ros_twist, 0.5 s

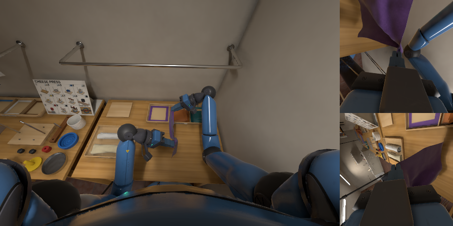R 539 -37 281, 1 81 -58, 0 -58 -81, 2. L 317 -16 281, 0 -80 -60, -1 -60 80, 2. Base. Camera 104 -2 832, 59 -2 -80, -3 -100 0

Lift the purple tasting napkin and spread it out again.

right_twist: {linear: {x: -0.018, y: 0.000, z: -0.007}, angular: {x: 0.00, y: 0.00, z: 0.00}}
right_gripper: {position: 0.000}
left_twist: {linear: {x: 0.018, y: 0.001, z: -0.011}, angular: {x: -0.21, y: 0.00, z: 0.00}}
left_gripper: {position: 0.000}
cmd_vel: {linear: {x: 0.000, y: 0.000}, angular: {z: 0.000}}
